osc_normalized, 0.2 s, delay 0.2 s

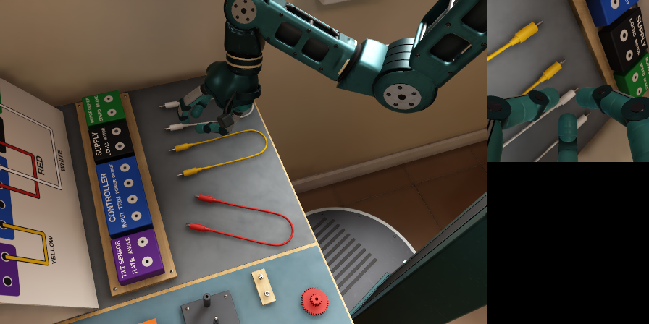R 395 240 87, 35 43 -83, 91 3 41, 19, tips 0 -18 153, 15 9 153, -15 9 153. Base. Camera -5 544 757, 35 -39 -85, -68 -73 6

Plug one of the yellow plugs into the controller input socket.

[0.025, 0.042, -0.131, -0.125, 0.154, 0.010, 0.73, 0.000, 0.000, 0.000, 0.000, 0.000, 0.000, 0.000, 0.000, 0.000, 0.000, 0.000, 0.000]
